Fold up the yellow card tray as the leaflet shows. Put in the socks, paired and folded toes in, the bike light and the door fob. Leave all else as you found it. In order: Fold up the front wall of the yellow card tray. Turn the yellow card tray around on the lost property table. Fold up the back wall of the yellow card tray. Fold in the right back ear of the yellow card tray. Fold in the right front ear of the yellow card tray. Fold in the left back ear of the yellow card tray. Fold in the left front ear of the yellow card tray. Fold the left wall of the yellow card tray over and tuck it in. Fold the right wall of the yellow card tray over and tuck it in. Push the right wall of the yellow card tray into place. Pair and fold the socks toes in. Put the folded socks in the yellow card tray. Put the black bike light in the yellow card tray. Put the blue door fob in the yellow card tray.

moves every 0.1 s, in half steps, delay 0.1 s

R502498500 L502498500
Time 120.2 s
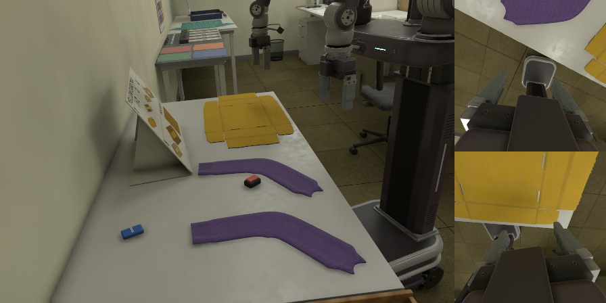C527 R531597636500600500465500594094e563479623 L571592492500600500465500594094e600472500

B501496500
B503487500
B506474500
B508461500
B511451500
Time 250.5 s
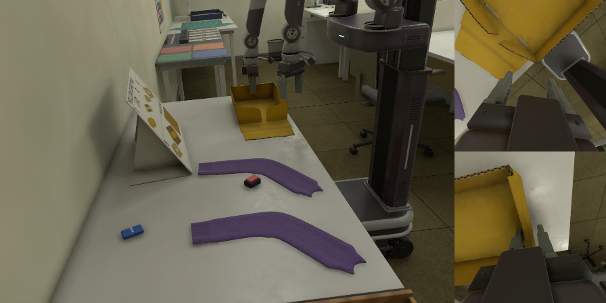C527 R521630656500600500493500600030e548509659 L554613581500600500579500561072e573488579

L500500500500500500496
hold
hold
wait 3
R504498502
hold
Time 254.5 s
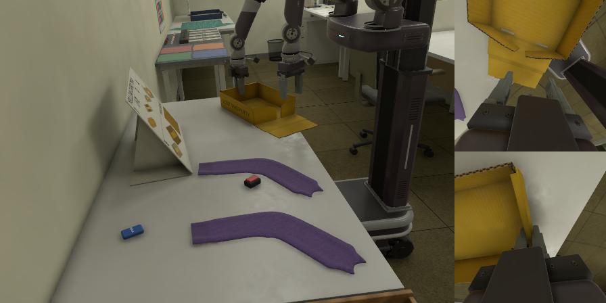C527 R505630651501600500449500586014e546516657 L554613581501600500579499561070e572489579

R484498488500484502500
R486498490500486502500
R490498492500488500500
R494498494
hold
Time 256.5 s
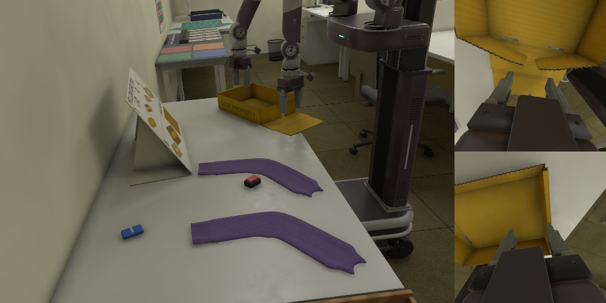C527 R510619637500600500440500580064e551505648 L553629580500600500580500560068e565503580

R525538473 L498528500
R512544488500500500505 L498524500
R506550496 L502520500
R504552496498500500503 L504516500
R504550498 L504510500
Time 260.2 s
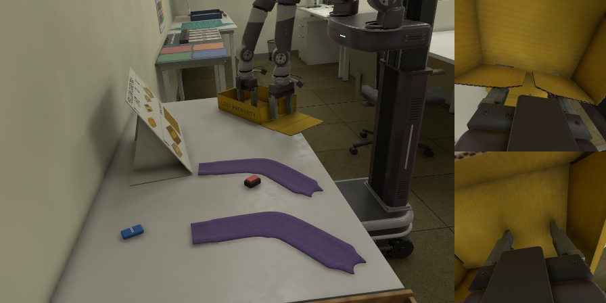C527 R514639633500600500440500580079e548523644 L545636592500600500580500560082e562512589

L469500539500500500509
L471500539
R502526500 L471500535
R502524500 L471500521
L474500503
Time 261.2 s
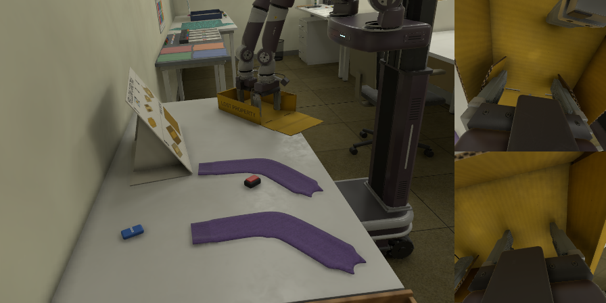C527 R514639633500600500440500580079e548523644 L533636599500600500580500560094e560515592

L512502510
L518502512
L520500515
L520500517
L520500517
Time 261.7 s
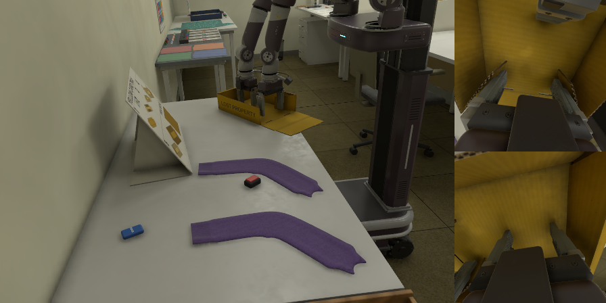C527 R514639633500600500440500580079e548523644 L538636602500600499580500560094e562514595

L518500516
L516500512
L508500506
hold
L498502502
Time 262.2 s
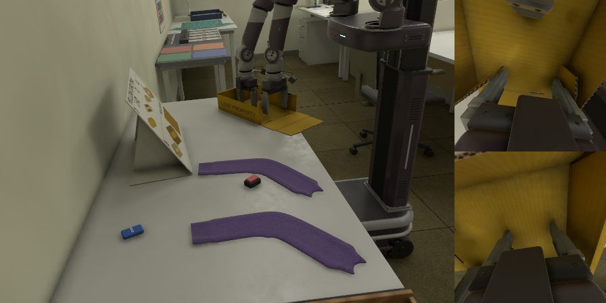C527 R514639633500600500440500580079e548523644 L541636605500600499580500560094e563513598

hold
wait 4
L496502498
L494502498
hold
hold
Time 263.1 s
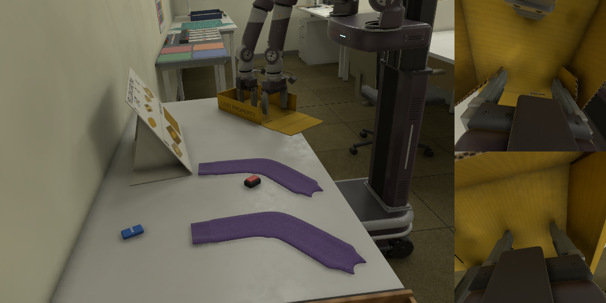C527 R514639633500600500440500580079e548523644 L540636605500600500580500560094e563514597

hold
L496500484
L495500468502500500497
L499500458
L507500456500500500497
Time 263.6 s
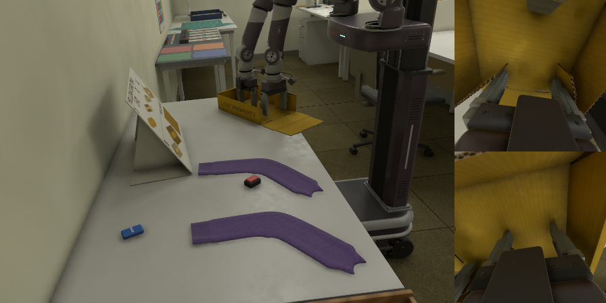C527 R514639633500600500440500580079e548523644 L540636599500600501580500560091e562513593

L521500457
L529500455500500500493
L537496451500498500500
L541492449500494500484
L545490445498486498500
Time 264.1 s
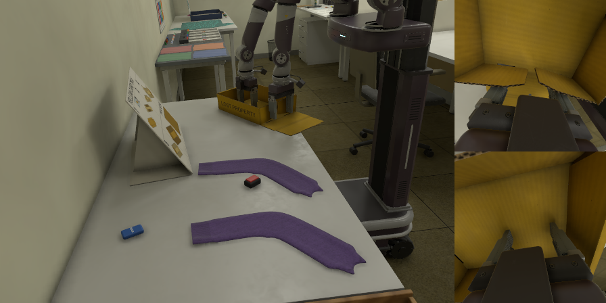C527 R514639633500600500440500580079e548523644 L549635585499600501578500563064e563510584

L543486445500476498488
L537486451502472500500
L531486461504470500492
L525490471506470500500
L521492479506470500491
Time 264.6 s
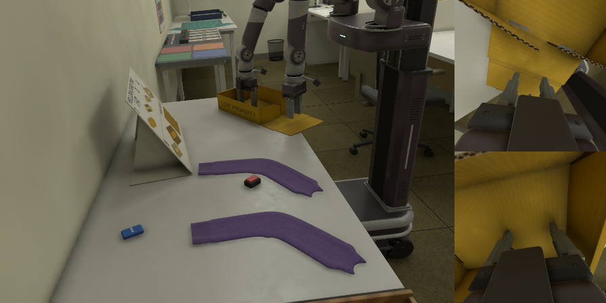C527 R514639633500600500440500580079e548523645 L557631575499600503561498579044e573506574

L514494482508470500500
L510492482508468502492
R502526500 L510492484508468502500
L510494484508468502491
L508496486508466500500
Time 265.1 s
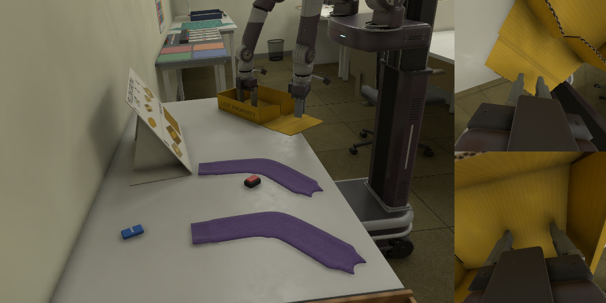C527 R514639633500600500440500580079e548523645 L561629570494599510534492594018e583506568

L506496488508466500491e520498483
L506496488510468502500e516498482
L506498486510468502491e518500482
L506498486508466502500e518500482
L510500486508468500500e518500484
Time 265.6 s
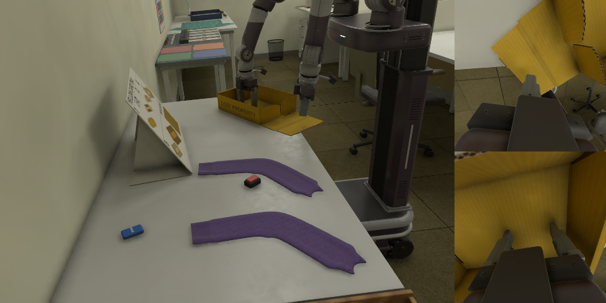C527 R514639633500600500440500580079e548523645 L563629567489598516507485599000e589506563

L510500484512470500500e515502478
L512502482514470500500e513504472
L512504482516472500500e509506468
L515508480516472500500e507510464
L513510480516474500500e505512462
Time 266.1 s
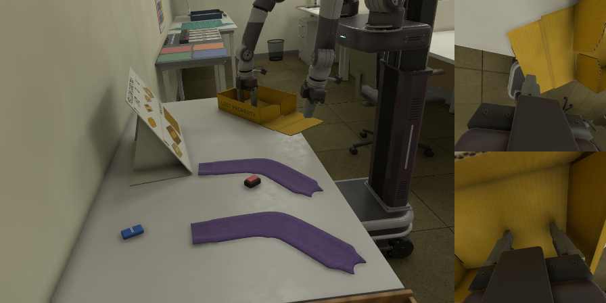C527 R514639633500600500440500580079e548523645 L567629562483595525481472594000e592507556

L513512480516474498500e503514462
L510512482514474498500e501516462
L508514484514476500500e501516462
Re498520498 L506516488514478500500e501520464
L504518492512478500500e499522468
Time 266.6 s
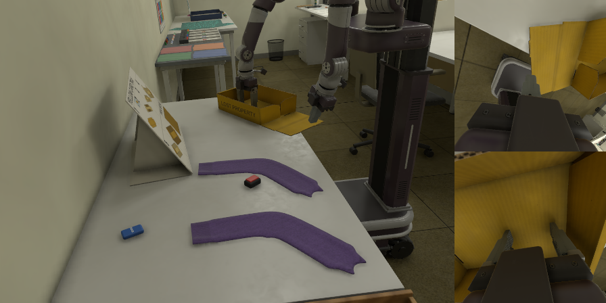C527 R514639633500600500440500580079e548523645 L570633557476591534459459582000e592512545

Re496520498 L502518494512478500500e503522474
L500520498512480500500
L498526500510486500500
L496534504508490500500
L494542506506494500500
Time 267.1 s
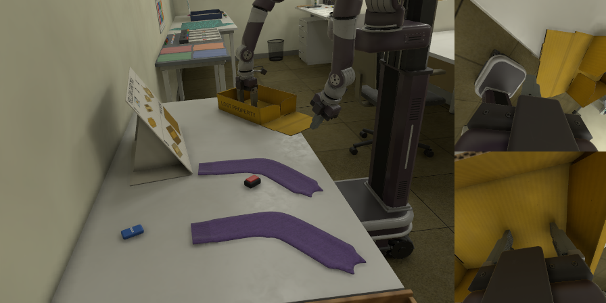C527 R514639633500600500440500580079e548523644 L571639557471588539449452572000e592520540

L494544506506494502500
L496530504
hold
hold
hold
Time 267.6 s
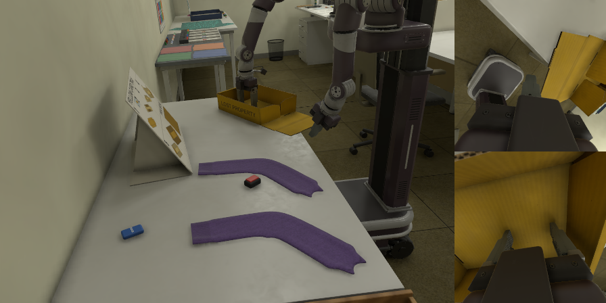C527 R514639633500600500440500580079e548523644 L570645558469586540448449569000e592527539

L492498508
L486498514500500498500
L484496516498500498500
L486494512
L490486508496500498500
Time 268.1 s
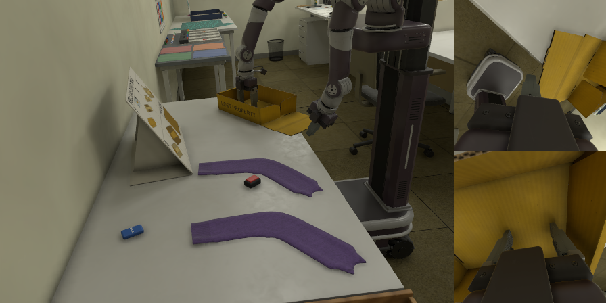C527 R514639633500600500440500580079e548523644 L567644561470587539448451569000e590525542

L496478504494500494500
L496476502492500494500e490468510
L496480502492500494500
L496482502492500492500
L496484502490500492500
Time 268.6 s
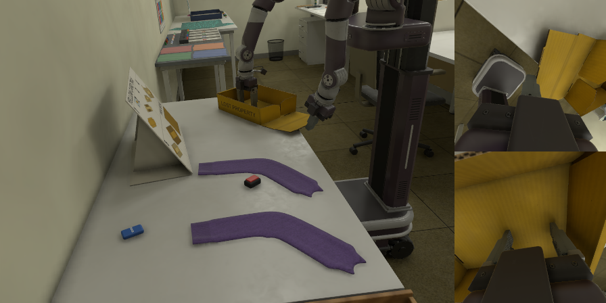C527 R514639633500600500440500580079e548523644 L567639561475591533445458572000e588518546

L496482502490500492500
L494482504490500492500
L494484504490500492500
L492486504490500492500
L492484504488500492500
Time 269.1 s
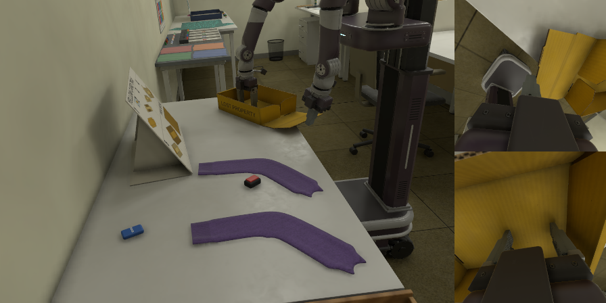C527 R514639633500600500440500580079e548523644 L567634561482595524442470576000e586511552

L490482506488500490500
L488480508488500490500
L486478510488500492500
L484476514488500492500
L482476518490500492500
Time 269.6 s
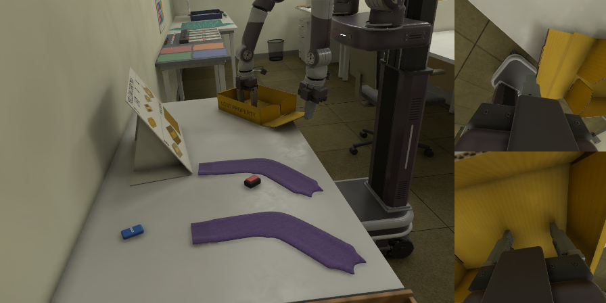C527 R514639633500600500440500580079e548523644 L566628563491599513440484579000e581503559

L479480521492500494500
L475480523494500496500
L473480527
L473482529
L471484529
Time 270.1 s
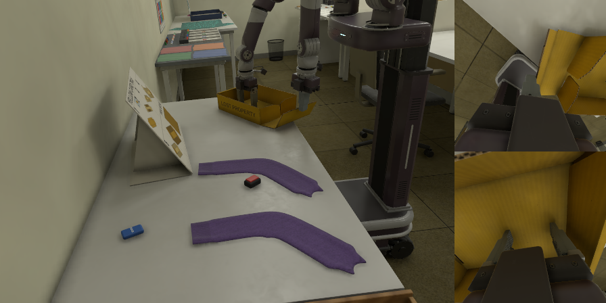C527 R514639633500600500440500580079e548523644 L562622569494600508440490579000e575497566

L471484529
L473484529
L473486527
L475486527
L475484527
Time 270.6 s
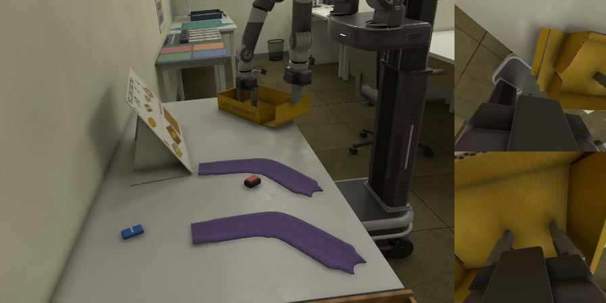C527 R514639633500600500440500580079e548523644 L556618576494600508440490579000e570493572

L477482525
L479484521
L477486521
L475486523
L475488525
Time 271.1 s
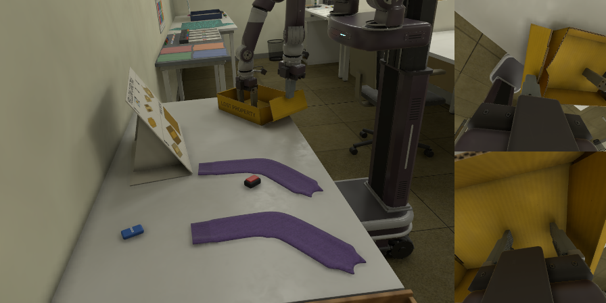C527 R514639633500600500440500580079e548523644 L551613583494600508440490579000e567488577

L477492523
L477494521
L479494519
L479496519
L481498520
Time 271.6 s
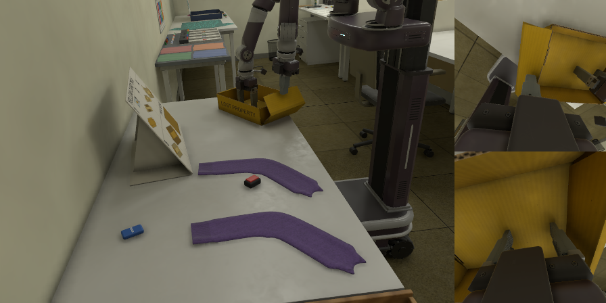C527 R514639633500600500440500580079e548523644 L547612588494599508440490579000e563487582

L484498518
L486500514
L490500510
hold
hold
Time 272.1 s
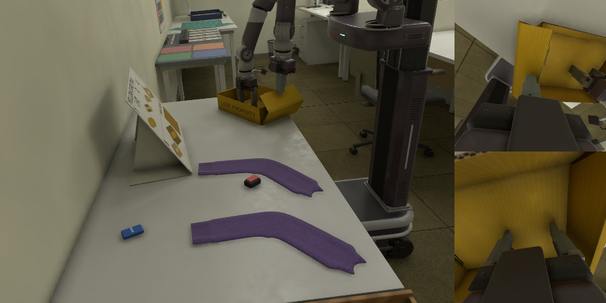C527 R514639633500600500440500580079e548523644 L545612591494599508440490579000e563487584

L496502500
hold
hold
L498506498500500500531
L500512496500500500540
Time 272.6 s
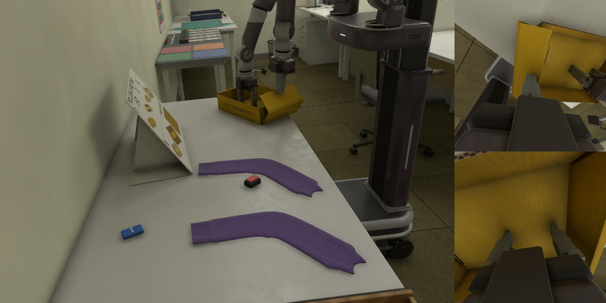C527 R514639633500600500440500580079e548523644 L545612591494599508440490579015e563487584

L500514496500500500540
L498512500500500500529
L492510508
L490512514
L488512516
